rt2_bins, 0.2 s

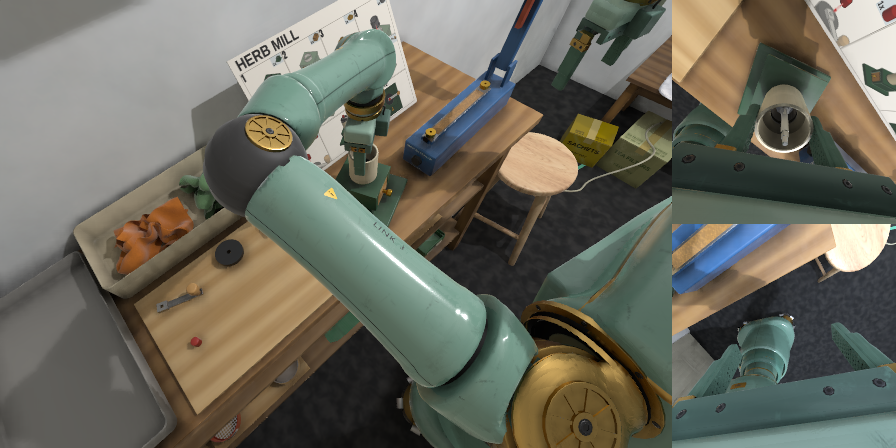R 424 -238 246, 0 0 -100, 0 -100 0, 110. L 548 140 126, 0 0 -100, 74 -67 0, 57. Base. Camera 158 376 641, 47 -19 -86, -48 -87 -7

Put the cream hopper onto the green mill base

0 128 128 128 128 128 128 0 128 128 128 128 128 41 145 128 128 128
